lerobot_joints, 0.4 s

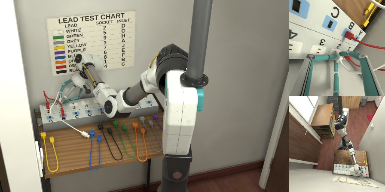R joints 33 15 56 74 13 -86 -72, 553 -654 899, 60 4 -80, 77 24 59, 15, tips 0 -6 195, 15 6 198, -17 7 198. Torso joints 518. Base. Camera 132 1085 2116, 0 -83 -56, -100 -2 3
{"j1.pos": 33.1, "j2.pos": 14.9, "j3.pos": 55.9, "j4.pos": 74.1, "j5.pos": 12.8, "j6.pos": -85.9, "j7.pos": -71.9, "grip.pos": 8, "thumb_x.pos": 0.0, "thumb_y.pos": -6.4, "thumb_z.pos": 194.6, "index_x.pos": 15.1, "index_y.pos": 6.2, "index_z.pos": 197.6, "middle_x.pos": -17.2, "middle_y.pos": 6.6, "middle_z.pos": 197.8, "t1.pos": 518.5, "forward.pos": 0.0, "left.pos": 0.0, "turn_left.pos": 0.0}

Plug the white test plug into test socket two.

{"j1.pos": 33.0, "j2.pos": 15.1, "j3.pos": 55.8, "j4.pos": 72.9, "j5.pos": 12.9, "j6.pos": -84.9, "j7.pos": -72.1, "grip.pos": 0, "thumb_x.pos": 0.0, "thumb_y.pos": -3.2, "thumb_z.pos": 193.4, "index_x.pos": -7.5, "index_y.pos": -1.3, "index_z.pos": 189.7, "middle_x.pos": 7.3, "middle_y.pos": -0.5, "middle_z.pos": 189.8, "t1.pos": 518.3, "forward.pos": 0.0, "left.pos": 0.1, "turn_left.pos": 0.0}
